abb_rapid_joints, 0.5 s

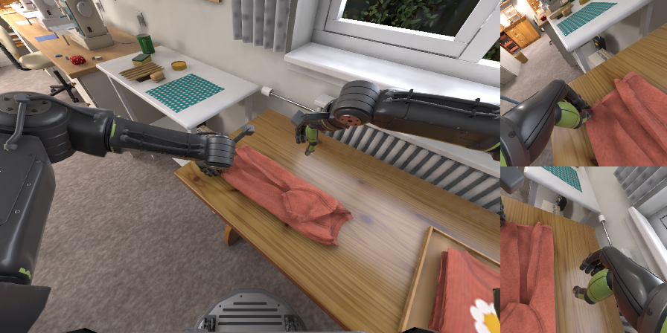R joints 100 49 -99 111 64 -64 56, 520 -161 124, 1 -2 -100, 97 24 0, 37, tips 15 21 124, 21 72 125, 4 72 125, -12 72 121, -28 75 109. L joints 96 24 -115 105 53 -82 139, 518 94 23, 15 -17 -97, -73 -68 1, 0, tips 16 -39 125, 21 -54 127, 5 -50 126, -13 -47 122, -28 -49 109. Torso joints 284. Base. Head 0 49. Camera 101 -1 510, 66 0 -75, 0 -100 0
T_ROB_R: MoveAbsJ [99.8,48.5,-98.9,111.0,64.4,-63.6,55.7], vmax, fine, tool0;
T_ROB_R: g_MoveTo 36.5;
T_ROB_R: Set_thumb [15.3,21.0,124.3];
T_ROB_R: Set_index [20.7,72.5,125.2];
T_ROB_R: Set_middle [3.8,72.5,125.4];
T_ROB_R: Set_ring [-12.1,72.4,121.4];
T_ROB_R: Set_little [-27.8,75.2,108.9];
T_ROB_L: MoveAbsJ [96.3,23.5,-114.9,105.4,52.8,-82.1,138.7], vmax, fine, tool0;
T_ROB_L: g_MoveTo 0.0;
T_ROB_L: Set_thumb [16.2,-38.6,124.6];
T_ROB_L: Set_index [21.0,-53.6,126.6];
T_ROB_L: Set_middle [4.7,-50.3,125.8];
T_ROB_L: Set_ring [-12.8,-47.3,121.9];
T_ROB_L: Set_little [-27.9,-48.8,109.2];
Set_torso [283.9];
Set_base [0.0,0.0,0.0];
Set_head [-0.1,48.8];

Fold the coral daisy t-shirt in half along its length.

T_ROB_R: MoveAbsJ [100.5,53.8,-100.2,129.4,56.4,-80.3,79.2], vmax, fine, tool0;
T_ROB_R: g_MoveTo 36.7;
T_ROB_R: Set_thumb [15.6,20.4,124.3];
T_ROB_R: Set_middle [4.1,72.0,125.3];
T_ROB_R: Set_little [-28.1,75.0,109.3];
T_ROB_L: MoveAbsJ [96.3,23.5,-114.8,105.4,52.8,-82.1,138.6], vmax, fine, tool0;
T_ROB_L: Set_thumb [17.3,-60.4,115.7];
T_ROB_L: Set_index [19.6,-36.7,119.9];
T_ROB_L: Set_middle [5.0,-43.6,122.2];
T_ROB_L: Set_ring [-12.8,-47.5,121.8];
T_ROB_L: Set_little [-27.8,-49.6,109.2];
Set_base [0.1,0.1,0.0];
